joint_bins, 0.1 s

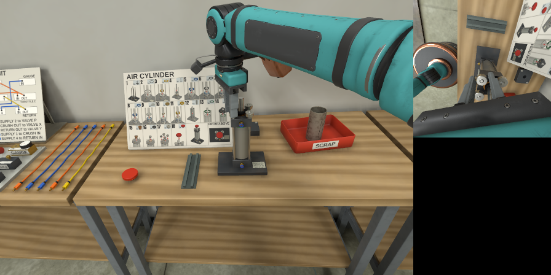R joints -19 -6 94 0 92 102, 565 171 225, -1 0 -100, 99 11 -1, 28. Base. Camera -18 317 539, 83 -10 -56, -17 -98 -9

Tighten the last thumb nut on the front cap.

128 128 128 128 128 85 86 128 128 128
